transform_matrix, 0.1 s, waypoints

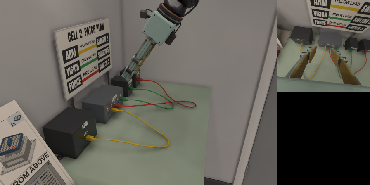R 637 -540 245, 55 0 -84, -1 -100 0, 70. Base. Camera 367 200 525, 28 -86 -43, -95 -31 0
matrix: 0.838 -0.007 0.546 0.637 -0.006 -1.000 -0.003 -0.540 0.546 0.000 -0.838 0.245; gripper: 0.070
base: 0.000 0.000 0.000

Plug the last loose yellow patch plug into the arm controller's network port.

done
